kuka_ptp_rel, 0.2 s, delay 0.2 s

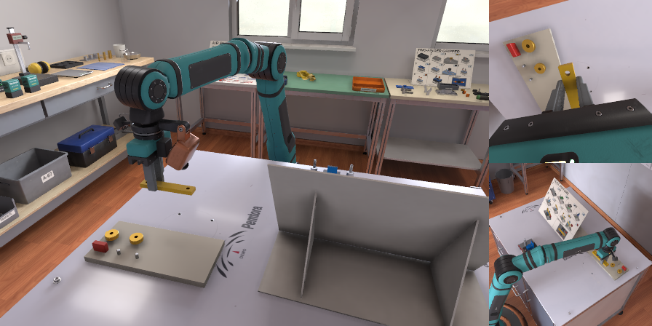R joints 13 17 74 0 88 -106, 817 -170 127, 0 0 -100, -100 -5 0, 23. Base. Camera 1367 232 520, -84 -28 -47, -31 95 0

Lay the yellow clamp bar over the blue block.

PTP_REL {A1 -3.17, A2 -3.97, A3 4.95, A4 -0.03, A5 -0.96, A6 3.16}
GRIP(12.8)
